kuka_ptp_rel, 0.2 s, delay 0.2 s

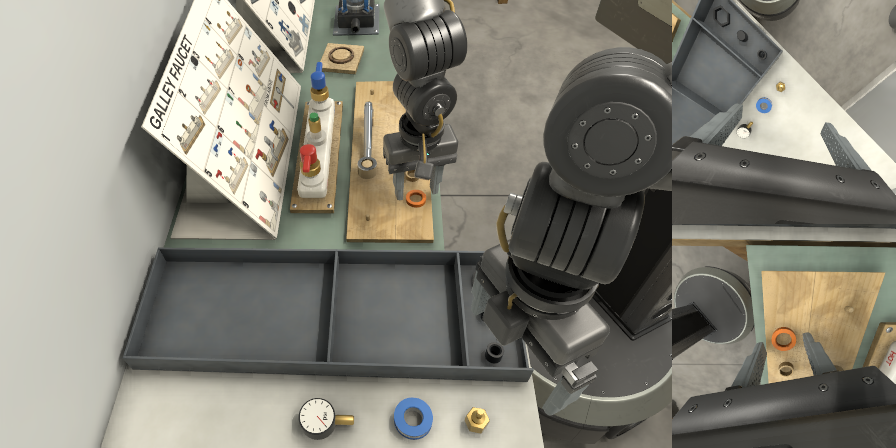R joints 96 15 -119 104 -62 -1 -78, 483 -133 42, 0 0 -100, 97 -26 1, 52. L joints 111 24 -110 78 -84 21 141, 602 250 239, 0 0 -100, 0 100 0, 110. Torso joints 777. Camera 838 406 761, -22 -58 -78, -90 42 -7

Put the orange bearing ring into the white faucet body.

R: PTP_REL {A1 -0.61, A2 -0.11, A3 -0.22, A4 -0.56, A5 0.28, A6 -0.39, A7 -0.41}
